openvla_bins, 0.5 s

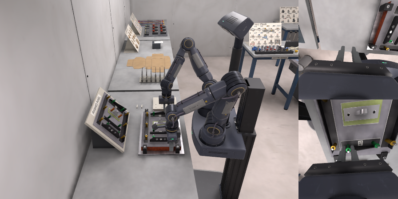R 128 82 1751, 3 84 54, -100 1 3, 15. L 118 254 1254, 3 84 54, 2 -54 84, 22. Base. Camera 1966, -3 -84 -54

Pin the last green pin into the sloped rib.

128 139 135 128 128 128 0 128 128 128 128 128 128 52 128 128 128
